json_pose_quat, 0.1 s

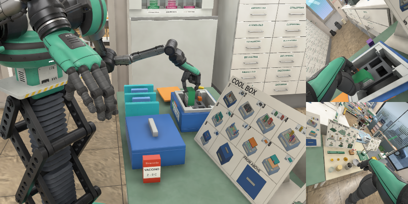R 529 -250 401, 1 0 -100, 100 0 1, 96, tips 15 -12 123, 21 106 124, 4 106 125, -13 107 122, -28 104 102. L 341 524 132, -2 -3 -100, -72 -70 3, 15, tips 15 -25 124, 15 -65 125, 7 -45 63, -10 -43 56, -22 -42 51. Base. Camera 922 -587 630, -53 74 -41, 81 59 1
{"right": {"position": [0.529, -0.250, 0.401], "rotation": [0.002, 0.707, 0.707, 0.002], "gripper": 0.096, "thumb": [0.015, -0.012, 0.123], "index": [0.021, 0.106, 0.124], "middle": [0.004, 0.106, 0.125], "ring": [-0.013, 0.107, 0.122], "little": [-0.028, 0.104, 0.102]}, "left": {"position": [0.341, 0.524, 0.132], "rotation": [0.017, 0.921, -0.388, -0.004], "gripper": 0.015, "thumb": [0.015, -0.025, 0.124], "index": [0.015, -0.065, 0.125], "middle": [0.007, -0.045, 0.063], "ring": [-0.010, -0.043, 0.056], "little": [-0.022, -0.042, 0.051]}, "base": [0.000, 0.000, 0.000]}

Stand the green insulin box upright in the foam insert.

{"right": {"position": [0.529, -0.250, 0.400], "rotation": [0.003, 0.707, 0.707, 0.003]}, "left": {"position": [0.341, 0.524, 0.125], "gripper": 0.000, "thumb": [0.018, -0.053, 0.114], "index": [0.020, -0.038, 0.113], "little": [-0.021, -0.042, 0.051]}}
